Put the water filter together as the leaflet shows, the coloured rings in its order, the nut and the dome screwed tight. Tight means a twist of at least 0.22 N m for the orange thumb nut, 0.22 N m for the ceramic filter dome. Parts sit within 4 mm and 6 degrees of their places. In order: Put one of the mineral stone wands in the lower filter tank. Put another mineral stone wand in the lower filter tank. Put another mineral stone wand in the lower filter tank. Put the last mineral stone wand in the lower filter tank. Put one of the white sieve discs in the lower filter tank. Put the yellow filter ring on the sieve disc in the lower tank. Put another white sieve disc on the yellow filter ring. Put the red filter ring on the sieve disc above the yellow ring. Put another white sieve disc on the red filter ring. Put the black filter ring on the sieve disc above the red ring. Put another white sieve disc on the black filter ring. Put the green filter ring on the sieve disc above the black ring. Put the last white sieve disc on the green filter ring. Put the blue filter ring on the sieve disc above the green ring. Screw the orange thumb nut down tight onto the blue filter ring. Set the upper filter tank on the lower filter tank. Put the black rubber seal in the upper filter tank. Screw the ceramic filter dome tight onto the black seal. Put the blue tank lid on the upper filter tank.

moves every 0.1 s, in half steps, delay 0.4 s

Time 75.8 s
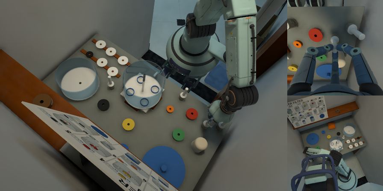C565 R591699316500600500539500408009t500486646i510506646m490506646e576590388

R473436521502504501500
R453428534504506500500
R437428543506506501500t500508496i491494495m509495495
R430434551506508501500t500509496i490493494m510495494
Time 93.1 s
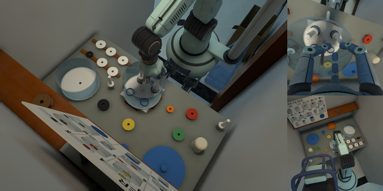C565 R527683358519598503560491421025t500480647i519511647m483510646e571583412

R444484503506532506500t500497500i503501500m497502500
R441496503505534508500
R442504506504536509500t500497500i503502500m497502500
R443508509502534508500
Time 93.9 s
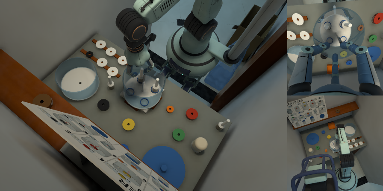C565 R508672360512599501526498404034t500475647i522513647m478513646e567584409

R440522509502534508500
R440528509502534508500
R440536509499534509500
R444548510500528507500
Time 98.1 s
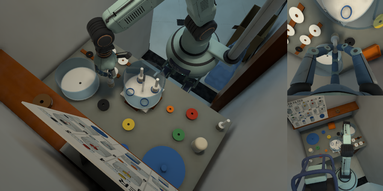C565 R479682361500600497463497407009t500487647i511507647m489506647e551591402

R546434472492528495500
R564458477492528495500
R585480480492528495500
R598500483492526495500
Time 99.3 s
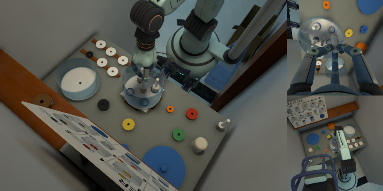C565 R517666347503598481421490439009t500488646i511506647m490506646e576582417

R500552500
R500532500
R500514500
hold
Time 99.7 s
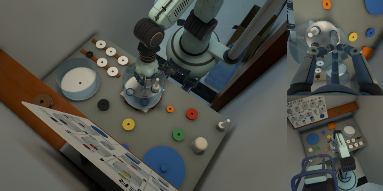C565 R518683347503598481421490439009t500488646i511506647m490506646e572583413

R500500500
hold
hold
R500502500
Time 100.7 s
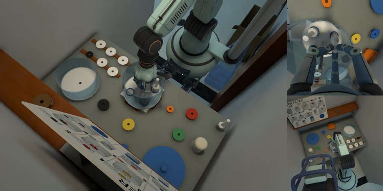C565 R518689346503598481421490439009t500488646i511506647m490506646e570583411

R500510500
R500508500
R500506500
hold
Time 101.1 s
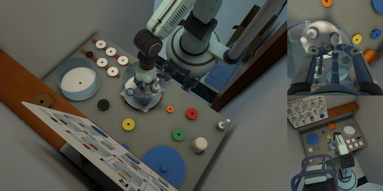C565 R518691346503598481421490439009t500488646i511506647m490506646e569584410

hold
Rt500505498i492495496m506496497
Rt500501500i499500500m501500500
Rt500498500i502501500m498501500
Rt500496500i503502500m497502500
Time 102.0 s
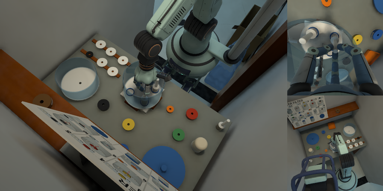C565 R518692346503598481421490439013t500485647i513508647m488507647e569584410

hold
hold
hold
hold
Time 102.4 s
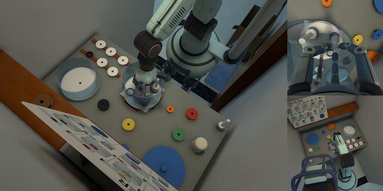C565 R518693346503598481421490439024t500480646i518510646m483510646e569584410

R500476500
R500452500
R500434500
R500428500
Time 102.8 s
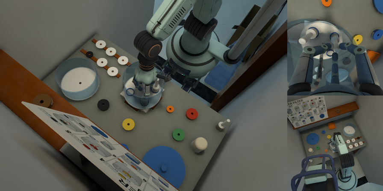C565 R518693346503598481421490439024t500480646i518511647m483510646e569584410

R512438496502492501500
R528454489501482503500t500499500i501500500m499501500
R547472482502474504500
R560488479504468505500t500498500i502501500m498501500
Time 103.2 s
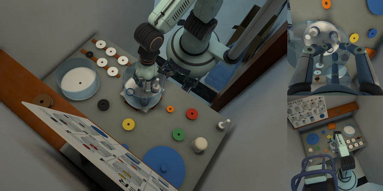C565 R518680347502598481421490439024t500480646i518511647m483510646e573583414

R566498478503464507500
R567504476501464506500t500498500i502501500m498501500
R564506477502464504500
R562508477502462504500t500498500i502501500m498501500
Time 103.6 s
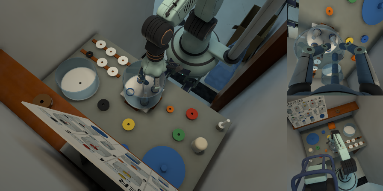C565 R528673343502599483434489426026t500479646i518511647m482511646e576582418

R560510479502464504500
R560508479502464504500t500498500i502501500m498501500
R560508479502464504500
R559508478503462502500t500498500m498501500
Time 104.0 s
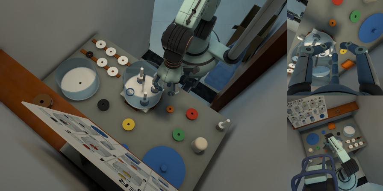C565 R542674338502599486457488410030t500477646i520512647m480511646e576582420

R558510480503464502500i501501500
R558510480503464502500t500498500i501501500m499501500
R559508481502464504500
R559508481503462502500
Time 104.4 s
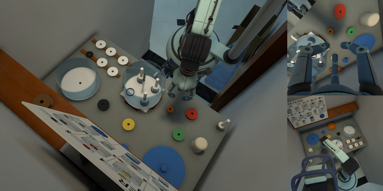C565 R555676334502599489484489402034t500475646i522513647m478512646e574582419

R558510480503464502500
R559510478502464501500
R562512477502462501500
R563512478502464501500
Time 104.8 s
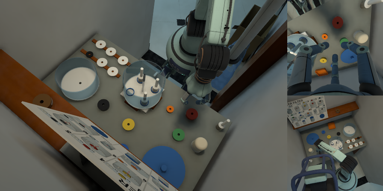C565 R567678330502600492512492401037t500473646i523513647m477513646e572583415

R566512478504464500500
R570514475504464500500
R575516471503464499500
R578520473503466499500
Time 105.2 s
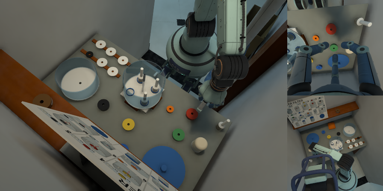C565 R581680325502600494538494408037t500473646i523514647m477513646e572584408

R578526473500472500500
R573532475500480500500
R552534481
R528528489
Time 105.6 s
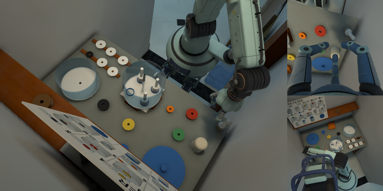C565 R597684319502600498561498421037t500473646i523514647m477513646e576586397

R512516496499500497500
hold
R500502500
hold
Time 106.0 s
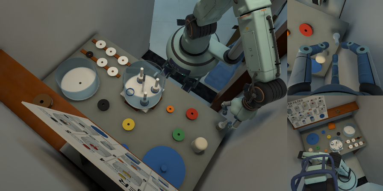C565 R608690315501600499568498427037t500473646i523514647m477513646e580589389

hold
hold
R500504500500490500500
R500512500499478502500i499499500m501500500
R499522502499476502500t500503499i495497498m505497498
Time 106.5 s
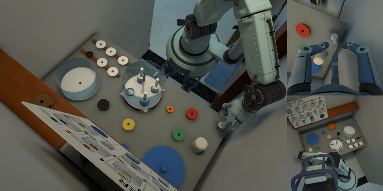C565 R609691315502600499568497427037t500473646i523514647m477513646e580590388

R501528503500480500500t500504500i497498500m503498500
R500528500500488500500t500502500i497498499m503498499
R500524500t500502501i500500501m500500501
R500514500t500502499i497498499m503498499
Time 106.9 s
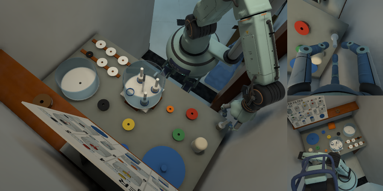C565 R609694315502600499577498436035t500473646i522513646m478513646e580590387

Rt500499500i501500500m499501500
Rt500500501i501500500m499500500
Rt500503501i497498501m502499501
Ri497499501
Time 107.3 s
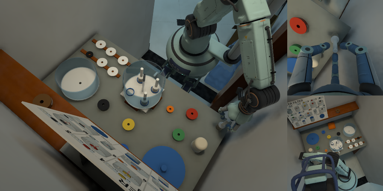C565 R609699315502600499580498440029t500477646i519511646m481511646e581591385

Rt500506500i496498501
Rt500505500i495497500m504498500
Rt500505500i495497500m504497500
Rt500506500i495497500m504497500
Rt500505500i495497500m504497500
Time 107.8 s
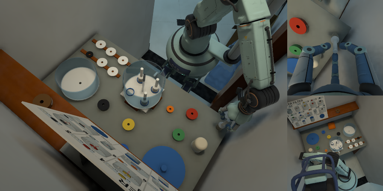C565 R609699315502600499580498440024t500480647i517510647m482510647e581591385

Rt500505500i495497500m505498500
Rt500501500i498499499m501500500
Rt500505497i493496496m505497497
Rt500508495i489494493m510494494
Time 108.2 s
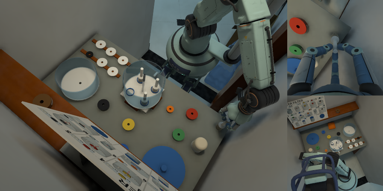C565 R609699315502600499580498440013t500486647i512507647m486508647e581591385

Rt500511494i486492491m513492492
Rt500510495i487492492
R500496500t500506497i491494495m509495495
R497478501500498500500
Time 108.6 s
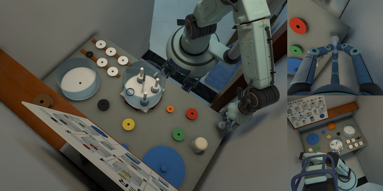C565 R609699315502600499580498440009t500488647i511506647m488507647e581591385

R490458505500496500500
R465444514499492502500t500507497i491495495
R442438520500488504500
R425440526500484504500t500508496i489494494m510495494
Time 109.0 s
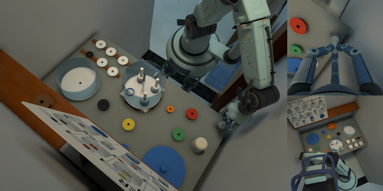C565 R608697315502600499580498440009t500488646i510506647m488506646e581591386

R415444530501482506500t500509495i488493493m512494493
R412448532501480506500t500510495
R409450533501478506500
R409450533502478508500m512493493
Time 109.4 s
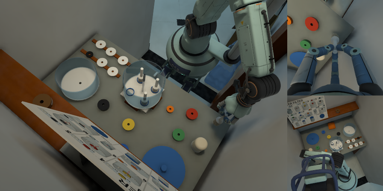C565 R597684319500600498585499447009t500488647i510506647m488506646e576586397

R410452531502478508500
R410452531502476508500
R409454533502476508500
R409456533502476508500
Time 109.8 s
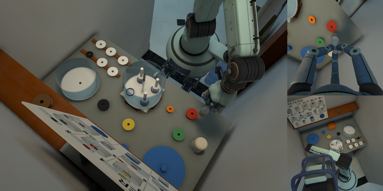C565 R578673326497600498592502461009t500488646i510506647m488507646e572583410

R409456533502476508500
R409462533504478509500
R405468535504478509500
R401480537502478508500
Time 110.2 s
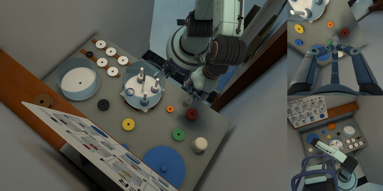C565 R558663333493600498597507478009t500488646i510506647m488507646e573582419

R401492542503478507500
R401504542505480508500
R401512542504482509500
R406518545503484507500
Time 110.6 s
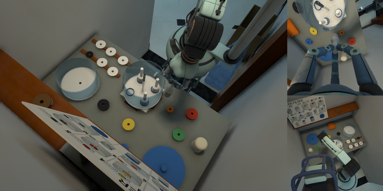C565 R538657341488599497599511495009t500488646i510506647m488507646e576581423

R415524546503486507500
R430534541
R449546529502496504500
R472560515
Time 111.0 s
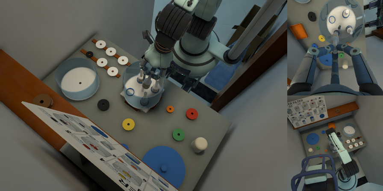C565 R518658350485599497598515509009t500488646i510506647m488507646e578581421

R490574505
R497582501
R500580500
R500562500
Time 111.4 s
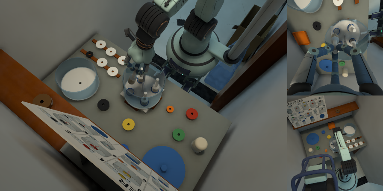C565 R506668357484599498598517513009t500488646i510506647m488507646e576582417

R500544500
R500522500
hold
hold
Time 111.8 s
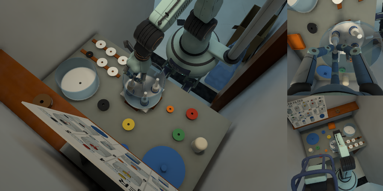C565 R506684357483599498598517513009t500488646i510506647m488507646e572583412

hold
R500500500
hold
hold
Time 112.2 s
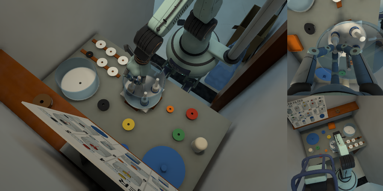C565 R506687357483599498598517513009t500488646i510506647m488507646e571583411

R501502498
R501508498
R501510498
R500510500
R500510500
R500510500
R500510500
R500510500
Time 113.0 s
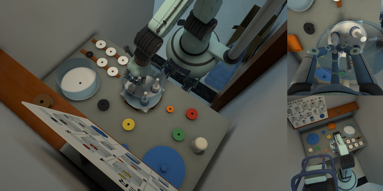C565 R506689356483599498598517513009t500488646i510506647m488507646e570584411

R498510499
R498508499
hold
hold
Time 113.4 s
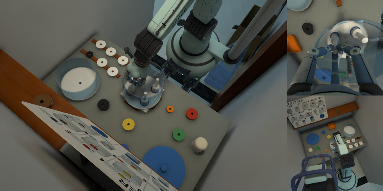C565 R506691356483599498598517513009t500488646i510506647m488507646e569584410

Rt500507497i490495495m509494495
Rt500502499i497498498m503498498
R500500500t500499500i501501500m499501500
Rt500497500i503502500m498502500
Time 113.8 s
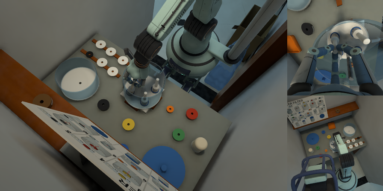C565 R506692356483599498598517513008t500488646i510506647m488507646e569584409

Rt500495500i504502500m496503500
Rt500493500i507504500m494503500
Rt500495500i505503500m497502500
hold
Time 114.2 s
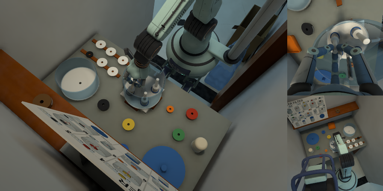C565 R506692356483599498598517513012t500486647i512507647m486508646e569584409

hold
hold
hold
hold
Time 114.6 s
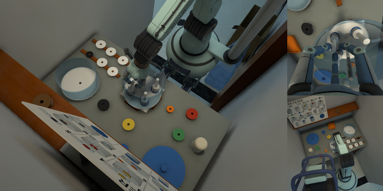C565 R506692356483599498598517513024t500480647i517510647m482510646e569584409

R500478500
R500454500
R500434500
R499426502t500499500
R494438510498504499500
R486458522499512497500t500496500i503502500m497502500
